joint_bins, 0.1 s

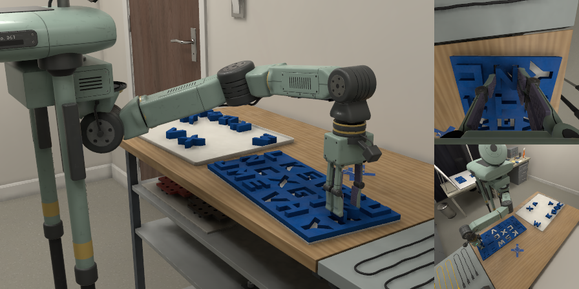R joints 27 107 91 64 74 97 4, 538 -544 53, -1 0 -100, -99 10 1, 39. Torso joints 540. Base. Camera -225 -1324 517, 49 82 -30, 86 -52 -2

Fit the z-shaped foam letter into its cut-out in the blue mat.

127 128 128 130 129 127 128 80 128 128 128 128
